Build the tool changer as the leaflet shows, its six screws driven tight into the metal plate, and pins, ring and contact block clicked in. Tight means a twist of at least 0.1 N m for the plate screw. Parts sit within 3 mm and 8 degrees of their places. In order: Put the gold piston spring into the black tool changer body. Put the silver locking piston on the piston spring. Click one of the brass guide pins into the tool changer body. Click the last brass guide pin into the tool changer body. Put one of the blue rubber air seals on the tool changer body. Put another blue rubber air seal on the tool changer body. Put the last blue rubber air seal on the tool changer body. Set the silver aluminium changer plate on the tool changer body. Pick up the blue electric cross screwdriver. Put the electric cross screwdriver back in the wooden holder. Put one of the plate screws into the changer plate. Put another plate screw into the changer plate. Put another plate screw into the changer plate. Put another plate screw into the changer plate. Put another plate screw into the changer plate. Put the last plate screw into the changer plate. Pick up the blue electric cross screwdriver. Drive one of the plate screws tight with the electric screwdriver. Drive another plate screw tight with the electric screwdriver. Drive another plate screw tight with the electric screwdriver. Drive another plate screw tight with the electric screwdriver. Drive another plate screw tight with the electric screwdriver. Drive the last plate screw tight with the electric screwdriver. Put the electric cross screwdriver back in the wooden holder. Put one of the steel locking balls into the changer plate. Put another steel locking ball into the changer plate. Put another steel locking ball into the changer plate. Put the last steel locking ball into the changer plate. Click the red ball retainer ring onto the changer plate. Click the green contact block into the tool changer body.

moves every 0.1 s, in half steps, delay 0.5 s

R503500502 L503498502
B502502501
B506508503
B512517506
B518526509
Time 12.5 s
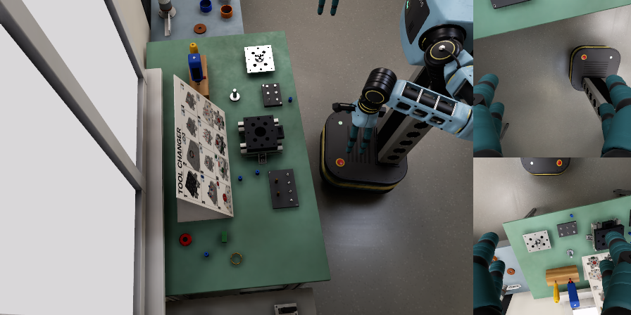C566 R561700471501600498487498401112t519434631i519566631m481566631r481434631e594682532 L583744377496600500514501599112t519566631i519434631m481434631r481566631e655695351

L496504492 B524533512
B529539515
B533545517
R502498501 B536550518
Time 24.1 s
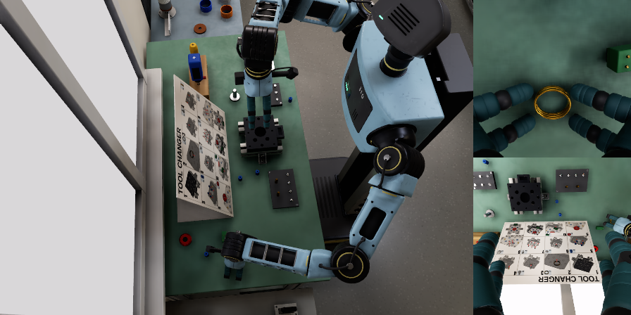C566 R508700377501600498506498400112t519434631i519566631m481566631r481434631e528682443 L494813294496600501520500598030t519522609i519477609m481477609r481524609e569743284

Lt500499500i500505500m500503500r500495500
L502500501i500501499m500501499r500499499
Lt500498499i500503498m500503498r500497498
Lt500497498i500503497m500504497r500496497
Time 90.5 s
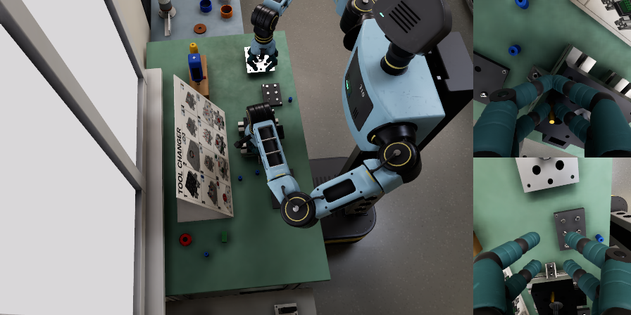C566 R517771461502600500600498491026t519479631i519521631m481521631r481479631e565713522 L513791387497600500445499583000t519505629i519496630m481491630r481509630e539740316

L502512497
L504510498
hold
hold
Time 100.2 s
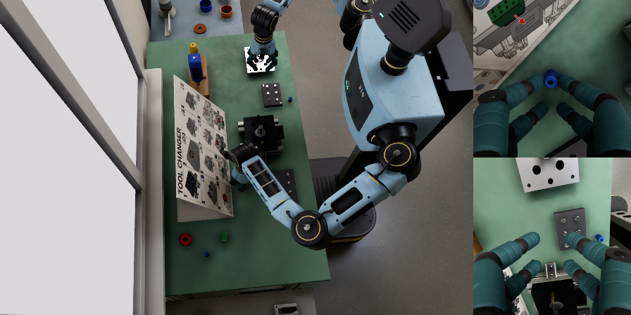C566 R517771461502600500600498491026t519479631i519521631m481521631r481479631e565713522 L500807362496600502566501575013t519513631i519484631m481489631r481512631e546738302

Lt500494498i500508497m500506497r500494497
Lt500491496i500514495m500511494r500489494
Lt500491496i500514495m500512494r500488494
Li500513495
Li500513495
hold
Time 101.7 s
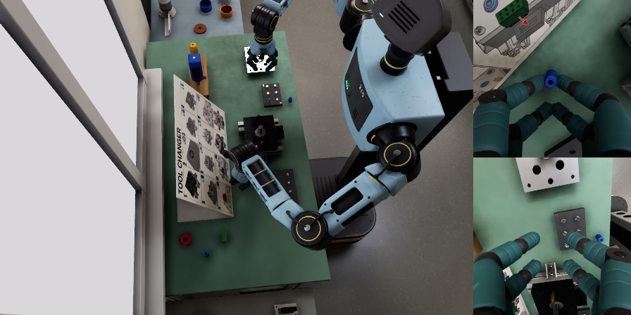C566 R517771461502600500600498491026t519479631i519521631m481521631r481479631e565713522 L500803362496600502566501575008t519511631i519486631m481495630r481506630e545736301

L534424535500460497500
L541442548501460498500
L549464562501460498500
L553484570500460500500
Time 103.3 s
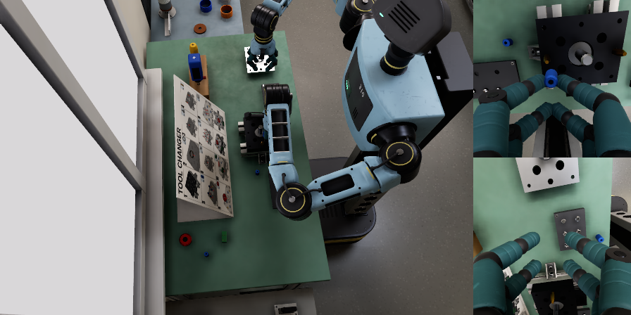C566 R517771461502600500600498491026t519479631i519521631m481521631r481479631e565713522 L525778394496600499503501600008t519511631i519487631m481495631r481506630e535734322

hold
hold
hold
L502502497
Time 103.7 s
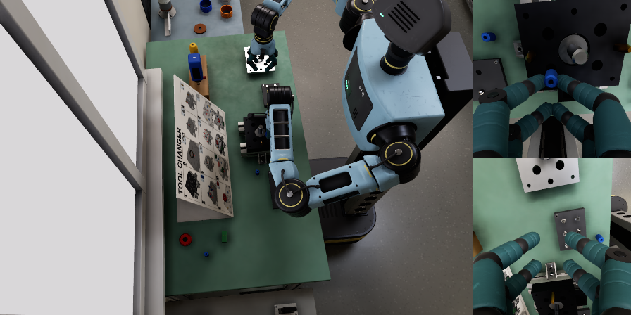C566 R517771461502600500600498491026t519479631i519521631m481521631r481479631e565713522 L526786397497600499503501600008t519511631i519487631m481495631r481506630e536738323

L502504497498500499500
L502508497497500498500
L504508498
L503508500
L501506498
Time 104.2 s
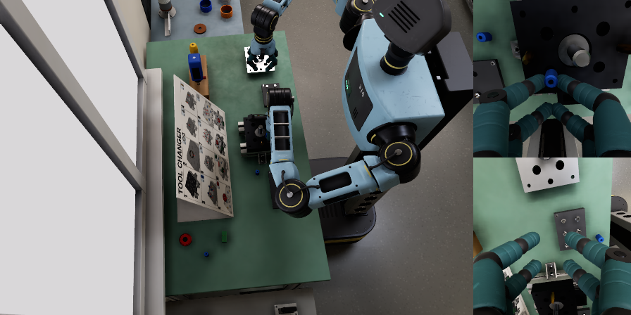C566 R517771461502600500600498491026t519479631i519521631m481521631r481479631e565713522 L526788397496600500503500600008t519511631i519487631m481495631r481506630e536738323

L501504498
hold
hold
hold
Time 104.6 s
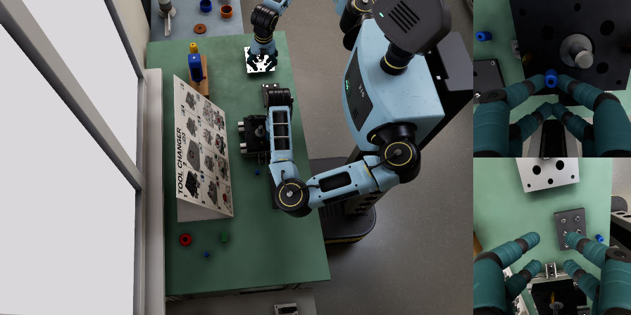C566 R517771461502600500600498491026t519479631i519521631m481521631r481479631e565713522 L526789397497600498503502600008t519511631i519487631m481495631r481506630e536738323

hold
L502500497
hold
L501500496
L502502497
hold
L503504500
L501504498
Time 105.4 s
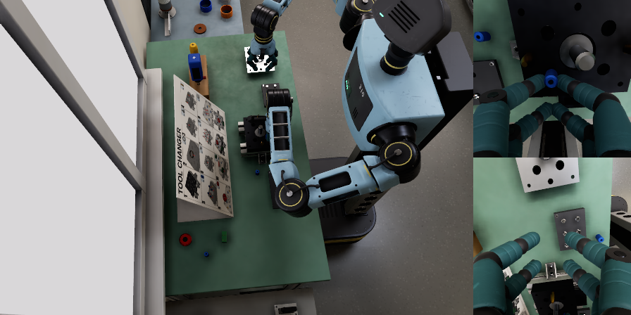C566 R517771461502600500600498491026t519479631i519521631m481521631r481479631e565713522 L526790397497600498503502600008t519511631i519487631m481495631r481506630e536739323

L501506498
L501506498
hold
hold
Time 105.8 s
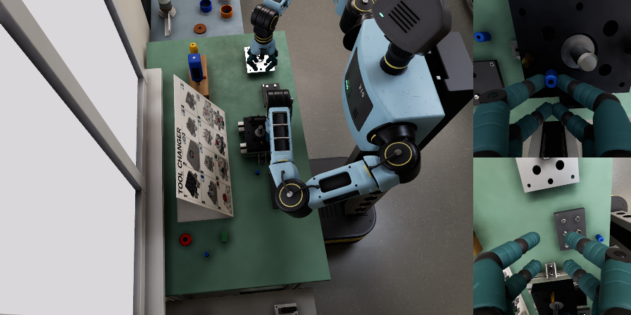C566 R517771461502600500600498491026t519479631i519521631m481521631r481479631e565713522 L526790396497600498503502600008t519511631i519487631m481495631r481506630e536739323

hold
Lt500493497i500511496m500510495r500490495
Lt500498499i500504499m500503499r500497499
Lt500501500i500499500m500499500r500501500
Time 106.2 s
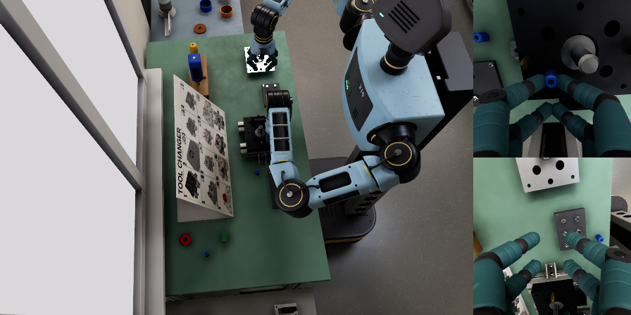C566 R517771461502600500600498491026t519479631i519521631m481521631r481479631e565713522 L526791396498600498503502600008t519511631i519487631m481495631r481506630e536739323

Lt500503500i500497500m500497500r500503500
Lt500505500i500495500m500495500r500505500
Lt500511500i500489500m500487500r500512500
Lt500508500i500493500m500487500r500512500
Lt500504500i500498500
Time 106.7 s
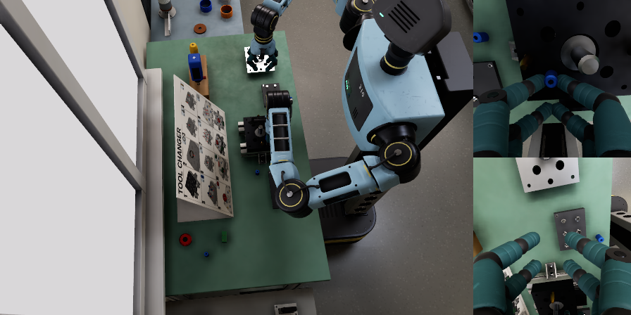C566 R517771461502600500600498491026t519479631i519521631m481521631r481479631e565713522 L526791396497600498503502600009t519512631i519486631m481494631r481507631e536739323

Lr500505500
hold
hold
hold
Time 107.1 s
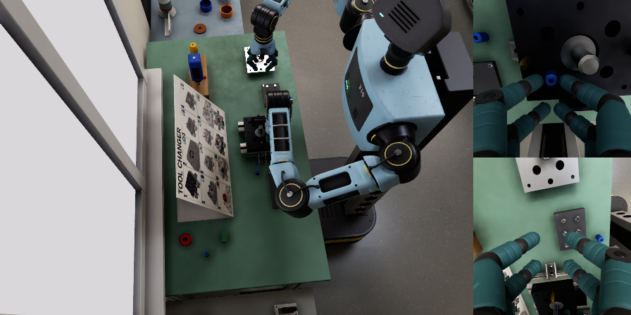C566 R517771461502600500600498491026t519479631i519521631m481521631r481479631e565713522 L526791396497600498503502600024t519519631i519479631m481487631r481514631e536739323

L501490498
L501478498
L501454498
L502434494500498500500
L490428477500490500500
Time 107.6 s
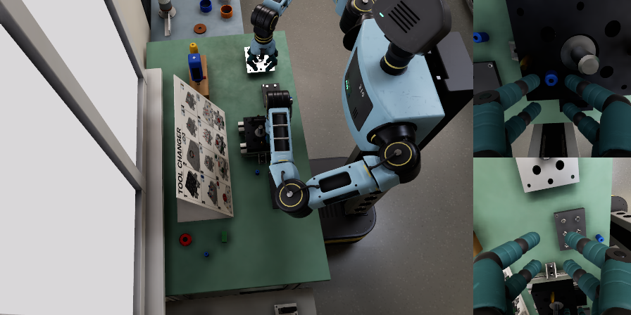C566 R517771461502600500600498491026t519479631i519521631m481521631r481479631e565713522 L526791396497600498503502600026t519521631i519479631m481479631r481521631e536739323

L476436459500480500500
L461460438500474500500
L454482425500472500500
L449498417500470500500
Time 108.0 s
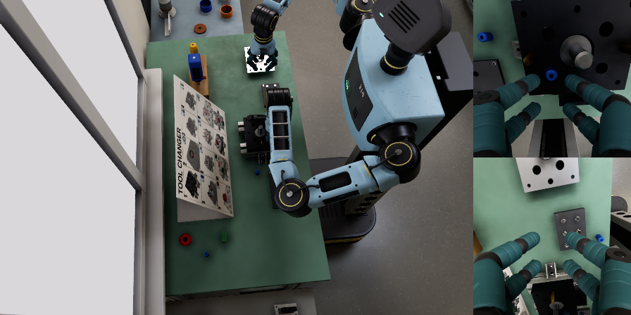C566 R517771461502600500600498491026t519479631i519521631m481521631r481479631e565713522 L526785396497600498503502600026t519521631i519479631m481479631r481521631e535736323

L449504414499470502500
L451514416499470502500
L455526424499472502500
L466548439499476502500
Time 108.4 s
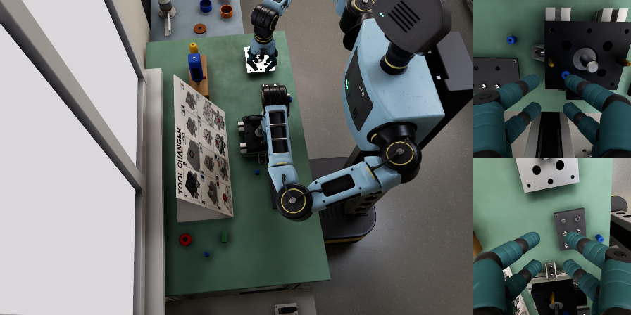C566 R517771461502600500600498491026t519479631i519521631m481521631r481479631e565713522 L520777388497600498489501599026t519521631i519479631m481479631r481521631e536733315

L478570456499480502500
L490582473
L498584483502494501500
L502574491
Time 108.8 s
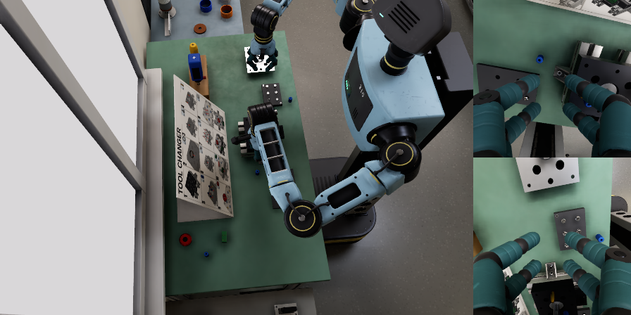C566 R517771461502600500600498491026t519479631i519521631m481521631r481479631e566713522 L512779373498600498472501596026t519521631i519479631m481479631r481521631e541732305

L504560495
L504542498
L501526498
L500514500
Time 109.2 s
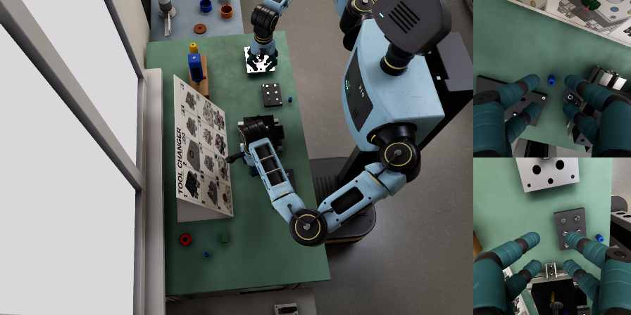C566 R517771461502600500600498491026t519479631i519521631m481521631r481479631e566713522 L509792367498600498463502593026t519521631i519479631m481479631r481521631e544736302

hold
hold
hold
L503504500
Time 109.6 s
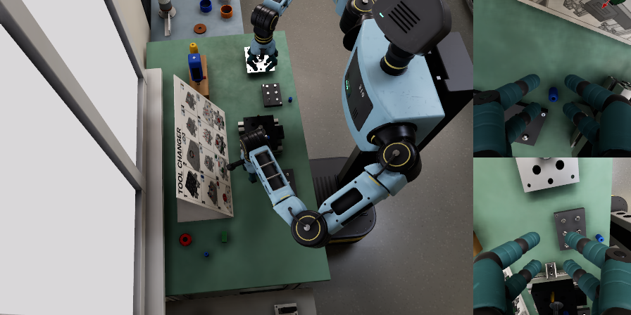C566 R517771461502600500600498491026t519479631i519521631m481521631r481479631e565713522 L509801367498600498463501593026t519521631i519479631m481479631r481521631e546740303

L503512500
L503520500
L503524500
L504520501
L504514501
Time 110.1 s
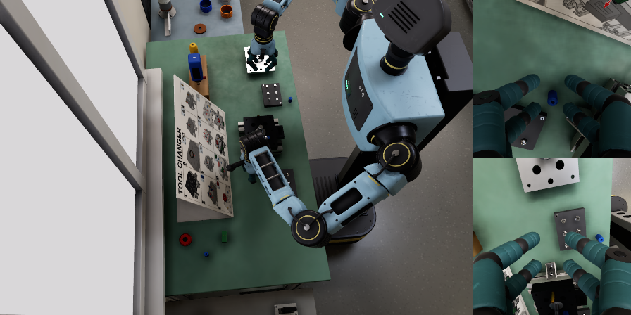C566 R517771461502600500600498491026t519479631i519521631m481521631r481479631e565713522 L508802367497600498463501593026t519521631i519479631m481479631r481521631e546740303

hold
L501502498
hold
hold
